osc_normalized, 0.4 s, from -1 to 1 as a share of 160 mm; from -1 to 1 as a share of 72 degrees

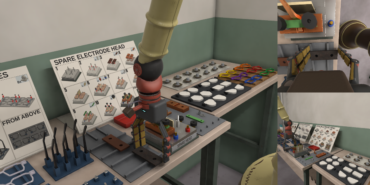R 487 180 846, 0 0 -100, -90 -43 0, 105. Base. Camera -192 401 1342, 89 -25 -38, -29 -96 -5

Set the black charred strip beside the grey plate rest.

[0.002, 0.001, -0.011, 0.000, 0.000, 0.000, -0.82, 0.000, 0.000, 0.000]
